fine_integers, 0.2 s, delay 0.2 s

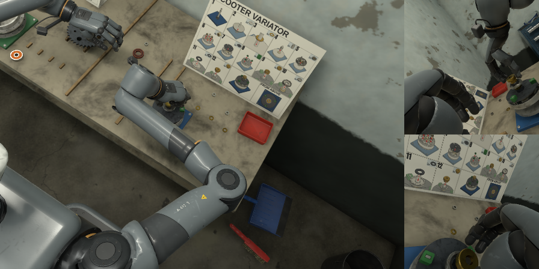R 574 -57 136, 0 1 -100, 77 -64 0, 44, tips 16 16 123, 26 77 125, 6 76 125, -13 40 66. L 599 190 186, 16 -51 -84, -25 81 -54, 31, tips 17 -23 123, 26 -70 124, 6 -71 125, -15 -71 121. Base. Camera 103 -277 1106, 41 7 -91, 52 -84 17
57387,-5745,13610,-28386,-13336,-57,4389,1641,1633,12342,2628,7697,12465,560,7646,12466,-1311,4028,6641,59857,19009,18563,-4382,29030,-8469,3120,1682,-2276,12348,2566,-7036,12440,560,-7056,12482,-1474,-7109,12110,0,0,0

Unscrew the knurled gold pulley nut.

57392,-5721,13592,-28378,-13364,-38,2969,1643,2352,12347,2595,6846,12466,560,6782,12467,-1333,4018,6562,59873,19027,18551,-4383,29030,-8471,3074,1672,-2280,12351,2583,-6977,12430,560,-7038,12475,-1509,-7101,12114,4,0,-3
